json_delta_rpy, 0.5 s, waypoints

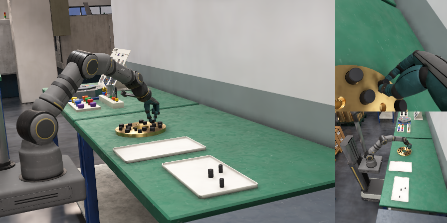R 565 323 32, 2 1 -100, 91 42 2, 4, tips 14 27 105, 13 50 106, 5 37 55. Base. Camera -62 -1412 441, 37 91 -20, 92 -38 -5

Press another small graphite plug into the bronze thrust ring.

{"arm": {"position": {"x": -1.1, "y": -0.8, "z": -6.2}, "grip": 0.00, "thumb": {"thumb_x": -0.4, "thumb_y": 9.7, "thumb_z": -2.9}, "index": {"index_x": 2.1, "index_y": -10.4, "index_z": -3.2}, "middle": {"middle_x": 0.0, "middle_y": 0.0, "middle_z": -2.1}}}
